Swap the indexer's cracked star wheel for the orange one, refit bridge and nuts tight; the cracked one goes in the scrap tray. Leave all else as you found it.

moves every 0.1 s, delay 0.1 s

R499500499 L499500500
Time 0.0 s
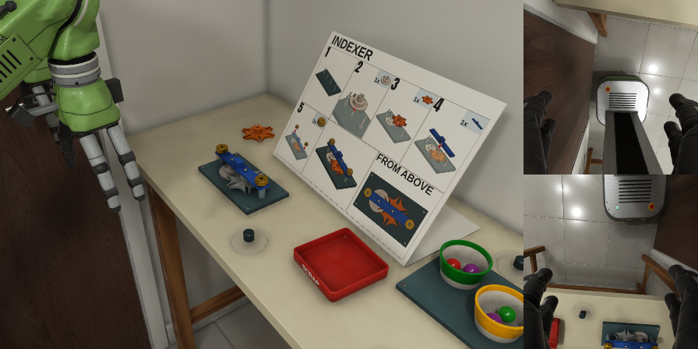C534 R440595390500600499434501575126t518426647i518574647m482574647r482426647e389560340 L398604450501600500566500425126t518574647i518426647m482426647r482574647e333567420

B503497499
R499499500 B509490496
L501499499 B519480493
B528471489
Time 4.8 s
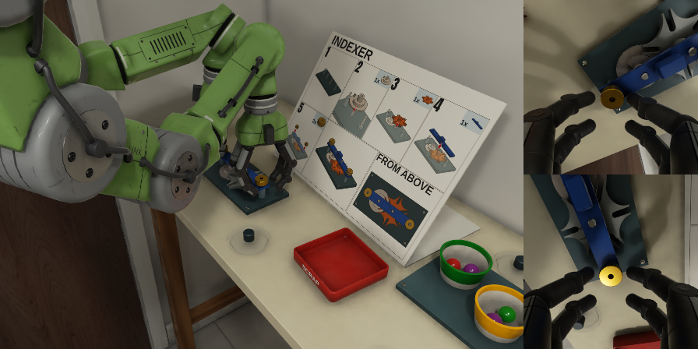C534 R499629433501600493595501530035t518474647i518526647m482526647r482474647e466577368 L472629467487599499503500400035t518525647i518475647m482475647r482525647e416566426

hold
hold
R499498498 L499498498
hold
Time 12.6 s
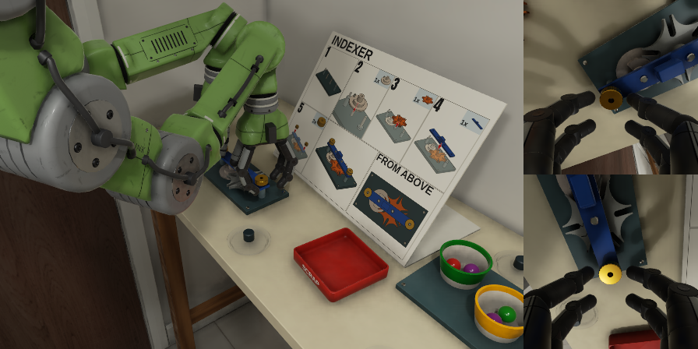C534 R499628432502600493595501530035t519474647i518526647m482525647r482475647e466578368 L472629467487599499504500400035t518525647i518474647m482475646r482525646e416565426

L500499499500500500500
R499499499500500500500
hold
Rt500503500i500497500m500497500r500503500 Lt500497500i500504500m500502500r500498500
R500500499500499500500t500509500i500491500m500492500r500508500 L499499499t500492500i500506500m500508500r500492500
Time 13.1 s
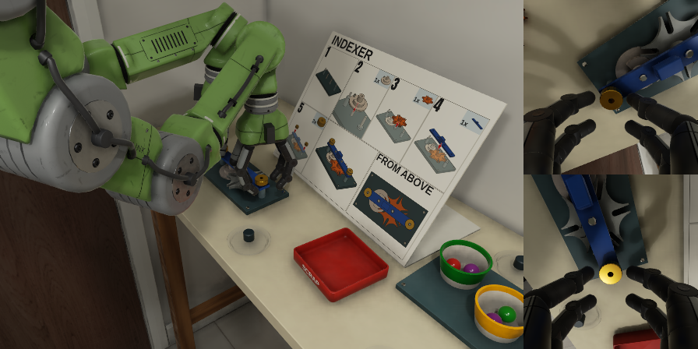C534 R499628432501600493596501530034t519475647i518525647m482525647r482475647e466578368 L472629467487599499503500400034t518525647i518475647m482475646r482525646e416565426

Rt500502499i500497499m500497499r500503499 L499499499500498500500t500495500m500510500r500490500
R500499500500497500500t500507498i500489497m500490497r500510497 L499499498500497500500t500495500i500506500m500505500r500495500
R500499500500493500500t500501500i500499500m500496500r500504500 L500499498500493500500t501500500i500506500m500504500r500496500
R502499500500481500500t500499501i500501501 L500500497500481500500t500495498i500507497m500504498r500496498
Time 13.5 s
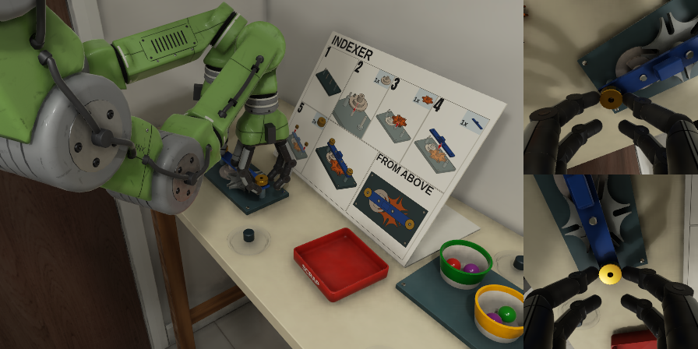C534 R500629433502600492594501535023t519480646i518519646m482516645r482484645e466578368 L472629467487599499508500400023t518519647i518480647m482483646r482517646e416565426

R503499501500468500500m500499502r500501502 L500500495500467500500t500489496i500514494m500512495r500488495
R504499503501454500500t500506498i500492497m500495498r500505498 L502500494500454500500t500483493i500521490m500519491r500481491
R505498505501444500500t500513496i500482494m500486494r500514494 L503499493500445500500m500515493r500485493
R504498506500441499500t500517494i500476491m500481491r500519491 L504499494501441500500t500484494i500521491m500510496r500490496
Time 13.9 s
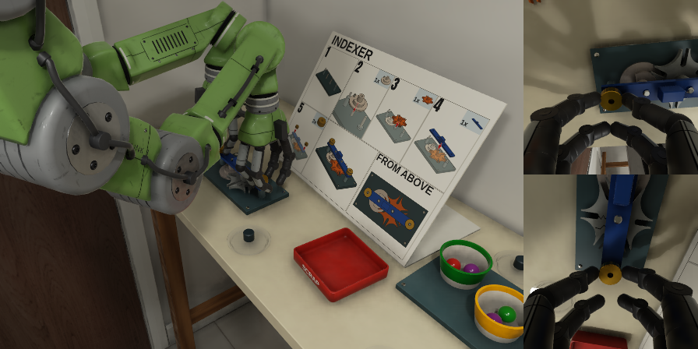C534 R501628434505600495556501583021t519481646i518518646m482511644r482489644e466577367 L474629464490599491565500424020t518518646i518482646m482494642r482506642e416568427

R503499507500440499500i500478491 L505499494501440500500
R501499507500439500500t499516494m500490496r500510496 L506499496500439500500
R500499507500440500500 L507499497500439500500
R498499507501440500500 L507499499500440500500
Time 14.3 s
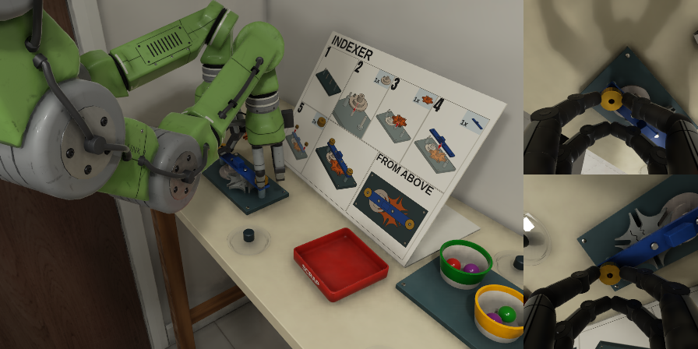C534 R502628437507600501471501596020t519482646i518517646m482506642r482494642e466576367 L477629463500599487600500502020t518518646i518482646m482494642r482506642e414574427

R496499506501439500500 L507499500500439500500
R494499504501439500500 L506499502500439500500
R493499503500440500500 L505499504500439500500
R492499502500440500500 L504499505500439500500
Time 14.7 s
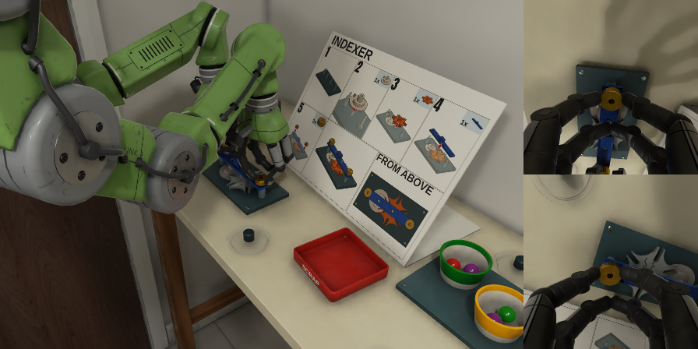C534 R500628440503600506407501538019t519482646i518517646m482506642r482494642e465576366 L480629464510599492561500579020t518518646i518482646m482494642r482506642e412579425

R491499501501439500500 L503498506500440500500
R491499499501439500500 L502498506500440500500
R491499497500440500500 L500499507501439500500
R492499495500439500500 L498499507501439500500
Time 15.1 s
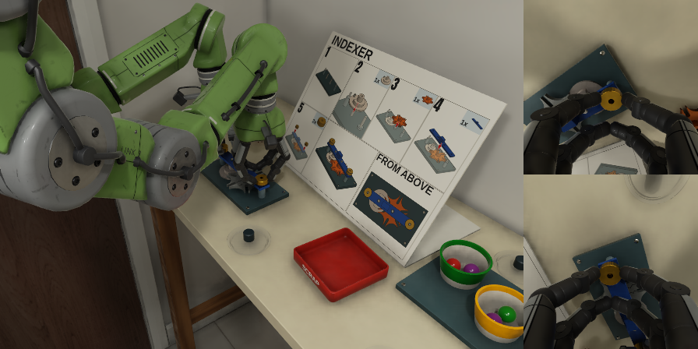C534 R497628440497600507412501452019t519482646i518517646m482506642r482494642e466574366 L481629468512599503477500597020t518518646i518482646m482494642r482506642e410582424

R493500494500440501500 L496499506500439500500
R494500493500440501500 L495499505500439500500
R495500492500439500500 L494499505500439500500
R497500491500439500500 L493499503500440500500
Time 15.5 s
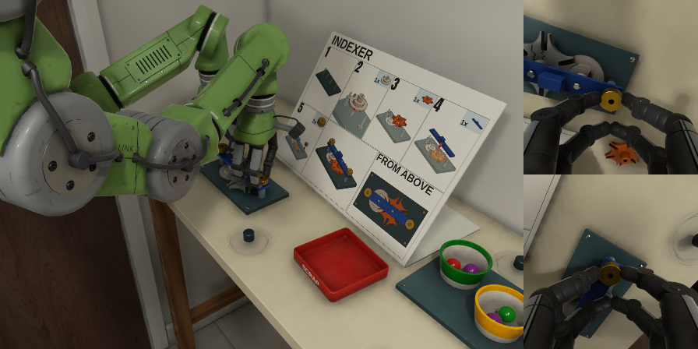C534 R495628437493600502481501402019t519482646i518517646m482506642r482494642e466571366 L479629471505599511410500544020t518518646i518482646m482494642r482506642e411583423

R499500491500439500500 L493499501500439500500
R502500491500439500500 L492499499500439500500
R503500491499440500500 L492499498500439500500
R504500492499439500500 L492499496500439500500
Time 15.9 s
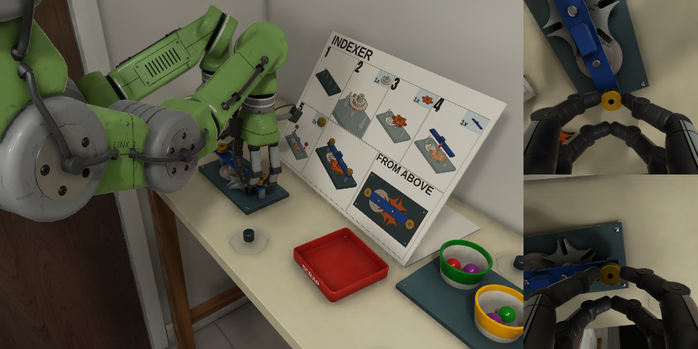C534 R496628434495600495572500431019t519482646i518517646m482506642r482494642e466568367 L475629471494599510414500448020t518518646i518482646m482494642r482506642e414583425

R506500494499439500500 L493499494500439501500
R506500495500440500500 L494499493500439501500
R506500496500444500500 L495499493500444500500
R504500497500464500500 L496499494500464500500
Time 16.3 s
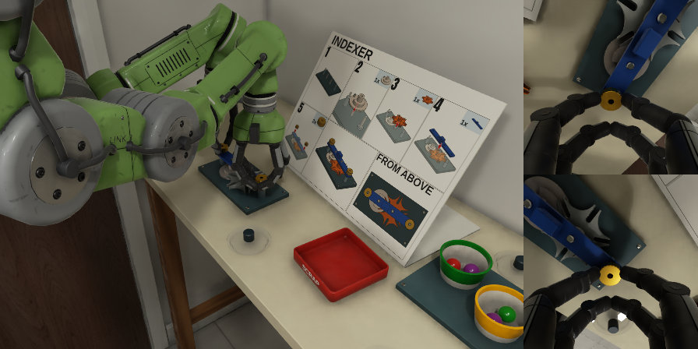C534 R498628433499600493600500500019t519482646i518517646m482506642r482494642e465564367 L473629468488599503473500404020t518518646i518482646m482494642r482506642e417583427

R501500498499486500500
L498499498
hold
R499500497 L499499498500500500500
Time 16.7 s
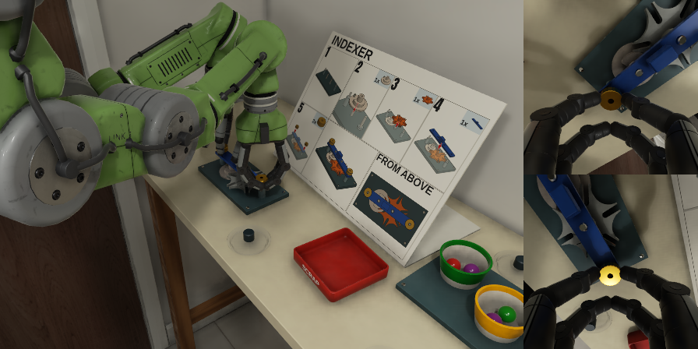C534 R499628433500600492599501513019t519482646i518517646m482506642r482494642e466564367 L472628468487599501485499401020t518518646i518482646m482494642r482506642e417583427

hold
hold
hold
R499500497500503500500t500514494i500482493m500492496r500508496 L498499500500503500500t500486495i500518494m500507497r500493497
R498500497500508500500t500506498i500492498m500497499r500503499 L498499501500508500500t500494498i500508498m500503499r500497499
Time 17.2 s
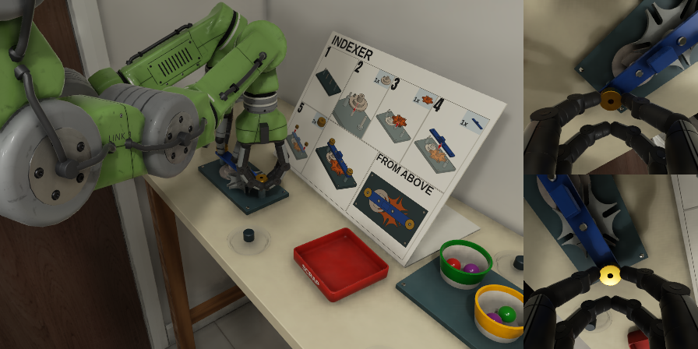C534 R499628433500600492599501511019t519482646i518518646m482506642r482494642e466564367 L473628468487599501485499401020t518518647i518482646m482494642r482506642e417583427

R496500498500521500500t500499500i500501500m500501500r500499500 L498499502501521500500t500501500i500499500m500499500r500501500
R494500498500535500500m500501500r500499500 L500499503501536500500
R493500500500548500500t500498500i500501500m500502500r500498500 L502499504500549500500t500501500i500498500m500498500r500502500
R492500502500557500500t500498500i500501500m500502500r500498500 L504499505500557500500t500502500i500498500m500498500r500502500
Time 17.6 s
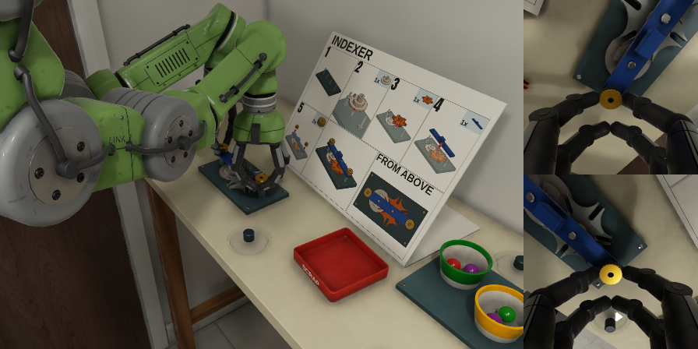C534 R497628433497600493594501466024t519480647i518520647m482508643r482492643e466566367 L473628470489599507442500418024t518520647i518480647m482492643r482508643e416583426

R493499504500560500500t500496500i500503500m500505501r500495501 L505500504500560500500t500504499i500496499m500495500r500505500
R494499505500560500500t500494500i500507499m500513502r500487502 L507500503500560500500t500506499i500493499m500487502r500513502
R496499506500560500500t500496500i500505500m500514503r500486503 L507499501500560500500t500504500i500495500m500486503r500514503
R497499507500561500500i500503500m500512502r500488502 L507499499500561500500i500498500m500488503r500512503
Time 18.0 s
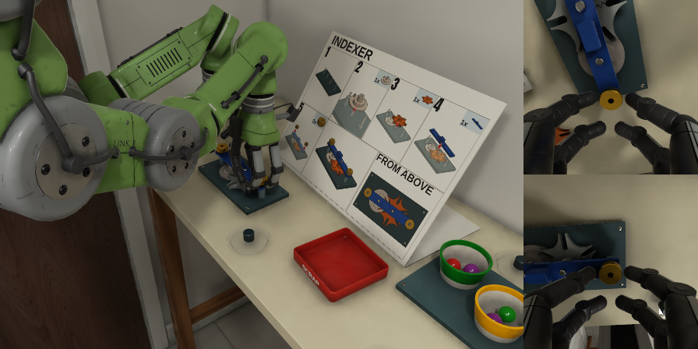C534 R495628435493600498534500406035t519475647i518525646m482518645r482482645e466569367 L476628472498599512400499493035t518525646i518474646m482482644r482518644e413583424

R498499507501561500500m500507502r500493502 L507499497500560499500i500501501r500507502
R500500507501560500500 L507499496500560499500
R502499506500561500500 L506499495501561499500m500498501
R504499506500561500500m500501500r500499500 L505499494501560500500
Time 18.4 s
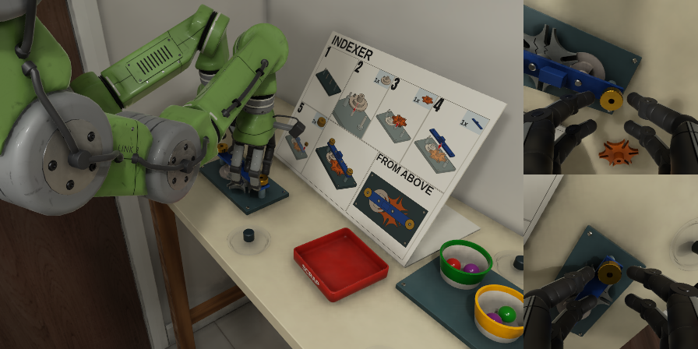C534 R495628438494600504448501414035t519475647i518526647m482525647r482475647e466573366 L480628470509599509432500573035t518525647i518475647m482476646r482525646e410583423

R506500505500561500500 L503499492500560500500
R507499504500560500500 L501499492500560500500
R508499502500560500500 L499499492500561500500
R508499500500561500500 L498500492500561500500
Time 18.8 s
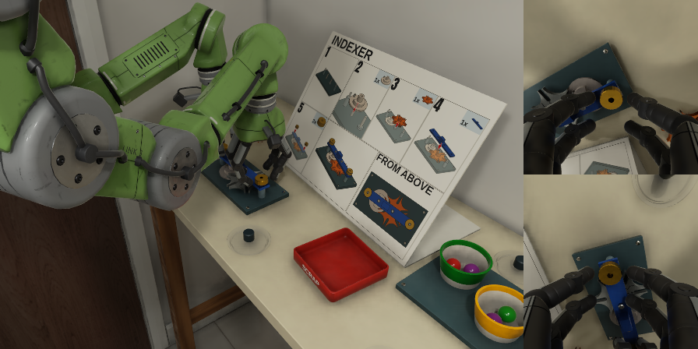C534 R498628440499600507401500486035t519475647i518526647m482525647r482475647e466575366 L481628467513599499513500599035t518525647i518475647m482475647r482525646e411581424

R508499498500561500500 L496500492500561500500
R507500495500561500500 L495499493500561500500
R506500494500560500500 L494499493500560500500
R505499493500560500500 L493499494500560500500
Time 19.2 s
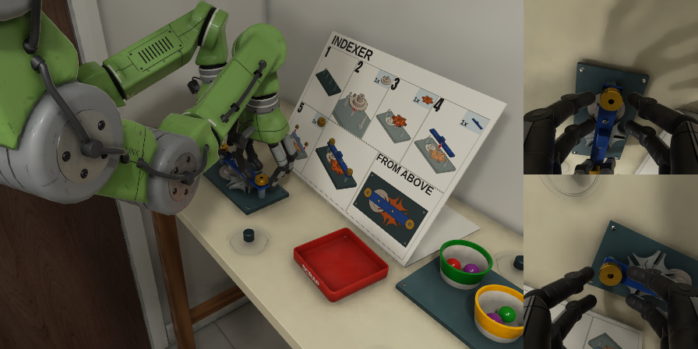C534 R501629439505600505427500568035t519475647i518526647m482525647r482475647e466577366 L479628463507599489585500553035t518525647i518475647m482475647r482525646e413578426

R504498493500560499500 L492500496500561500500
R502499491500561500500 L492500498500561500500
R500499491500561500500 L492499500500560500500
R499500491500561500500 L493499502500561500500
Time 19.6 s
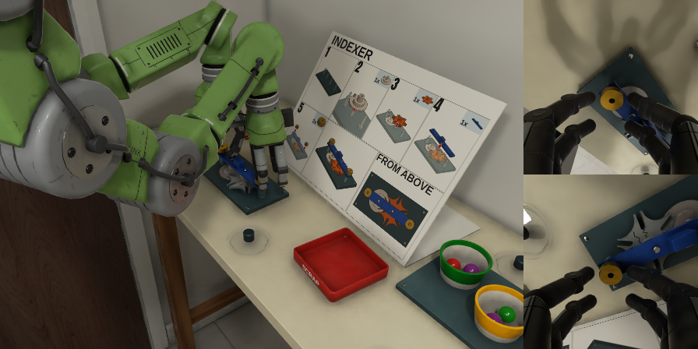C534 R502628436507600499507501600035t519475647i518526647m482525647r482475647e465578367 L475629463496599488595500467035t518525647i518475647m482475647r482525646e415573427

R497499492500560500500 L493499503500561500500
R495500492500560500500 L494499504500560500500
R494499493500560500500 L495498506500560500500
R493499494500556500500 L497499506500557500500
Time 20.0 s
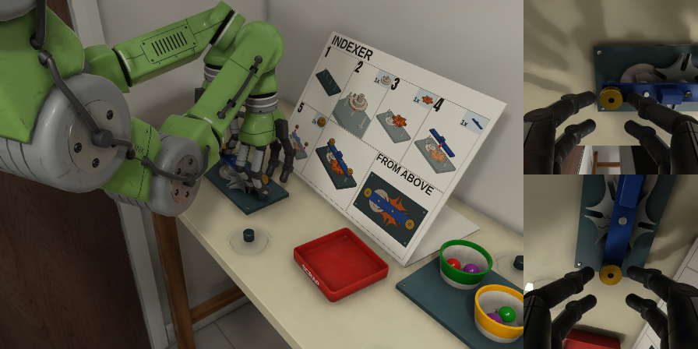C534 R500628433504600494581501558035t519475647i518526647m482525647r482475647e466578368 L472628465488599495535500406035t518525647i518475647m482475647r482525646e416568427

R495499496500536500500 L498499504500536500500
L499499501500513500500
R500499499500502500500
hold
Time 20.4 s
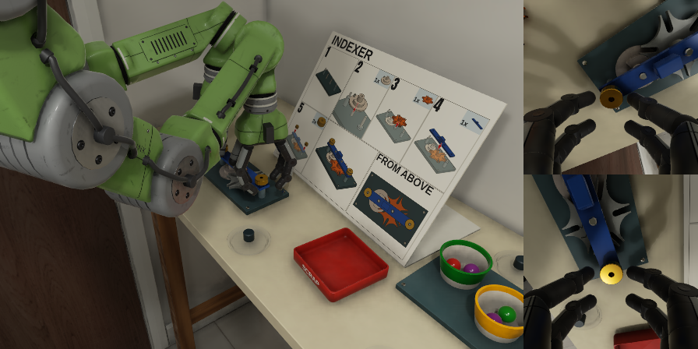C534 R499628432502600493596500529035t519475647i518526647m482525647r482475647e466578368 L472628467487599499503500400035t518525647i518475647m482475647r482525646e416566426

Rt500503500i500497500m500497500r500503500 Lt500497500i500503500m500503500r500498501
R499500499500499500500t500509500i500492500m500492500r500508500 L499500498t500492500i500505500m500509500r500493501
R499500498500498500500t500502500i500498500m500498500r500502500 L499501498500499500500i500505500m500505500r500490500
R500500498500497500500t500506498i500491497m500491497r500509497 L499500498500497500500i500505500m500505500r500494500
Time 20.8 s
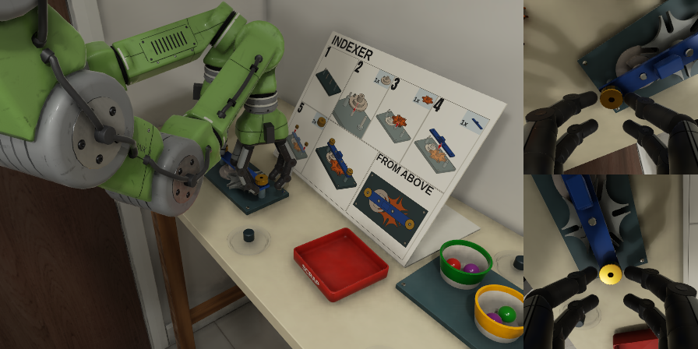C534 R499628432502600492595501531025t519480647i518521647m482521647r482479647e466578368 L472629467487599499504500400025t518519647i518479647m482480647r482519647e416567426

R501500499500493500500t500504500i500496500m500496500r500504500 L500499498500493500500t500499500i500505500m500505500r500496500
R502500500500481500500i500499500 L500499497500481500500t500498499i500502499m500502499r500498499
R503500501500468500500t500498501i500502501m500498502r500502502 L501499495500468500500t500493497i500510496m500509496r500490496
R504500503500454500500t500504498i500493497m500495498r500505498 L502500493501454500500t500487495i500517493m500515493r500483493
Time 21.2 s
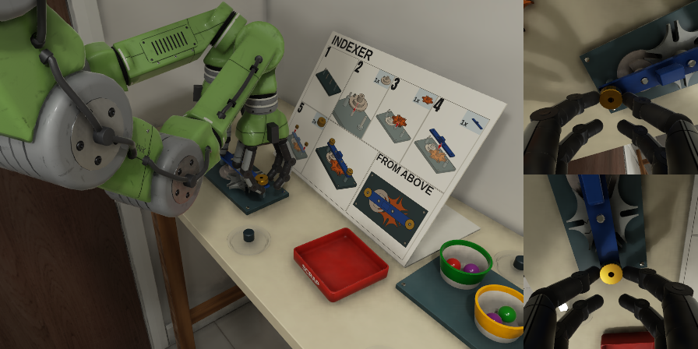C534 R500629433504600493579501561025t519481647i518522647m482516647r482484647e466578367 L472629465488599495538500408022t518518646i518481646m482487644r482511645e416568427

R505500505500445500500t500510495i500483494m500488494r500513494 L503499492501444500500t500484493i500522491m500518492r500481491
R504499506500441500500t500515494i500478491m500482491r500518491 L504499493500440500500t500485494r500487494
R502499507501440500500m500486494r500513494 L506499495500440499500t500484494m500510496
R500499507501439500500t500515494i500479492r500509496 L506499497500440500500
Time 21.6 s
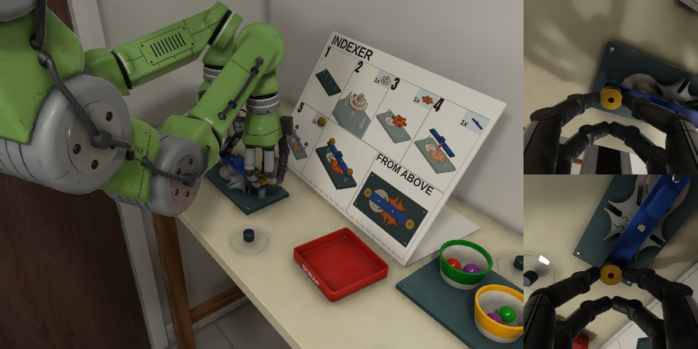C534 R502629435507600498515501599020t519483646i518519645m482506642r482494642e466578367 L475629462495599488591500459020t518518646i518482646m482493642r482505642e415572427

R498498507500439500500 L506499499500439500500
R496499506500439500500 L507499501500439500500
R494499506500439500500 L507499502500439500500
R492498504500439500500 L505499504500439500500
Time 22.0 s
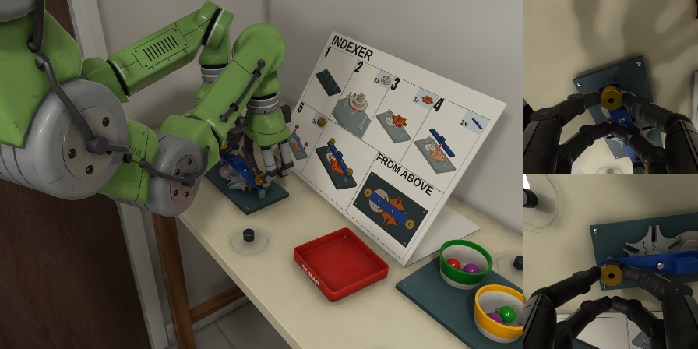C534 R502629439506600504433501574020t519483646i518519646m482506642r482494642e465577366 L479629463506599488590500545020t518518646i518482646m482493642r482505642e413578426

R491498503500440500500 L504499505501439500500
R490498501500440500500 L502498506501439500500
R490498499500440500500 L501498506500439500500
R490498497500439500500 L499498507500439500500
